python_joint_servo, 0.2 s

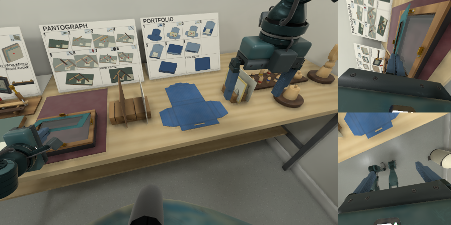R joints -33 133 45 114 -56 79 -132, 392 -234 256, 0 0 -100, 0 -100 0, 110. L joints 91 79 -128 132 -13 -62 17, 463 345 91, 90 16 -40, -40 -3 -91, 1. Torso joints 340. Base. Camera 111 -8 487, 71 -7 -70, -10 -99 0
right.servo_j([-0.575, 2.326, 0.780, 1.985, -0.983, 1.377, -2.296])
right.gripper.move(0.110)
left.servo_j([1.582, 1.373, -2.235, 2.299, -0.226, -1.086, 0.294])
left.gripper.move(0.001)
torso.move(0.340)
base.move(0.000, 0.000, 0.000)

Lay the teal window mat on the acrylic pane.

left.servo_j([1.569, 1.355, -2.234, 2.285, -0.233, -1.091, 0.309])
left.gripper.move(0.000)
